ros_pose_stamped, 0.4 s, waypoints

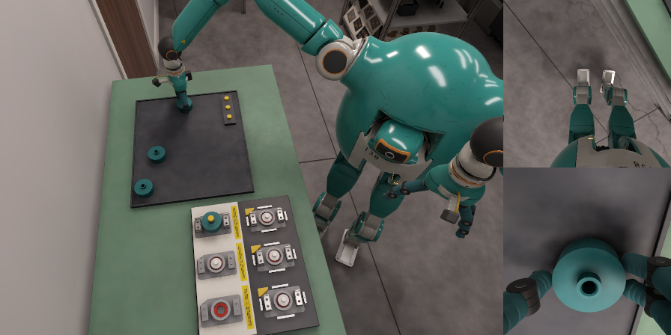R 173 -703 35, -1 1 -100, -67 -74 0, 53, tips 0 -35 146, 12 34 147, -12 35 147. L 363 85 307, 0 0 -100, 0 -100 0, 126, tips 0 75 145, 12 -74 147, -12 -74 147. Base. Camera 779 -90 916, -47 -26 -85, -49 87 1
right_pose: {position: {x: 0.1731, y: -0.7027, z: 0.0349}, orientation: {x: -0.934, y: 0.358, z: 0.004, w: 0.003}}
right_gripper: {position: 0.0526}
right_thumb: {thumb_x: 0.0000, thumb_y: -0.0354, thumb_z: 0.1458}
right_index: {index_x: 0.0115, index_y: 0.0338, index_z: 0.1470}
right_middle: {middle_x: -0.0115, middle_y: 0.0347, middle_z: 0.1470}
left_pose: {position: {x: 0.3627, y: 0.0849, z: 0.3070}, orientation: {x: -1.000, y: 0.000, z: -0.001, w: 0.001}}
left_gripper: {position: 0.1261}
left_thumb: {thumb_x: 0.0000, thumb_y: 0.0751, thumb_z: 0.1454}
left_index: {index_x: 0.0115, index_y: -0.0740, index_z: 0.1466}
left_middle: {middle_x: -0.0115, middle_y: -0.0740, middle_z: 0.1466}
base: {forward: 0.0000, left: 0.0000, turn_left: 0.000}

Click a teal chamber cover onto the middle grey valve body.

right_pose: {position: {x: 0.1731, y: -0.7027, z: 0.0350}, orientation: {x: -0.934, y: 0.358, z: 0.004, w: 0.003}}
right_gripper: {position: 0.0314}
right_thumb: {thumb_x: 0.0000, thumb_y: -0.0115, thumb_z: 0.1383}
right_index: {index_x: 0.0115, index_y: 0.0151, index_z: 0.1423}
right_middle: {middle_x: -0.0115, middle_y: 0.0161, middle_z: 0.1425}
